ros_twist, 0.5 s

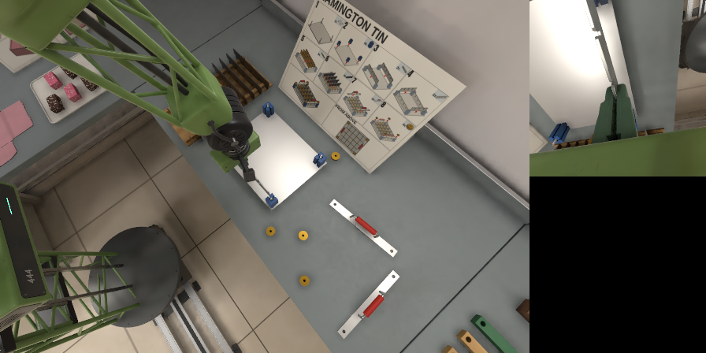R 753 -105 935, 0 0 -100, -99 -11 0, 2. Base. Camera 707 -361 1556, 12 30 -95, 83 -56 -7

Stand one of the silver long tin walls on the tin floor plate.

twist: {linear: {x: 0.000, y: -0.002, z: -0.012}, angular: {x: 0.00, y: 0.00, z: 0.00}}
gripper: {position: 0.000}
cmd_vel: {linear: {x: 0.000, y: 0.000}, angular: {z: 0.000}}
